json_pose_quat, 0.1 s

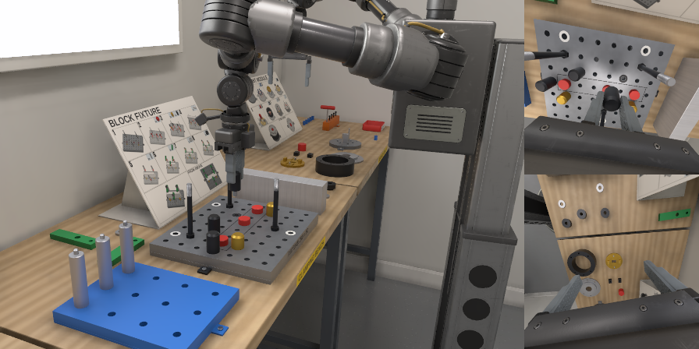R 470 -332 312, 0 0 -100, 100 3 0, 110. L 479 182 146, 0 0 -100, -19 -98 0, 28. Base. Camera 131 1215 514, 25 -92 -32, -96 -27 3
{"right": {"position": [0.470, -0.332, 0.312], "rotation": [0.001, 0.698, 0.717, 0.000], "gripper": 0.110}, "left": {"position": [0.479, 0.182, 0.146], "rotation": [0.002, -0.995, 0.097, 0.001], "gripper": 0.028}, "base": [0.000, 0.000, 0.000]}

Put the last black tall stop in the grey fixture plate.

{"right": {"position": [0.470, -0.331, 0.312]}, "left": {"position": [0.485, 0.153, 0.112], "rotation": [0.000, -0.994, 0.105, -0.001], "gripper": 0.016}}
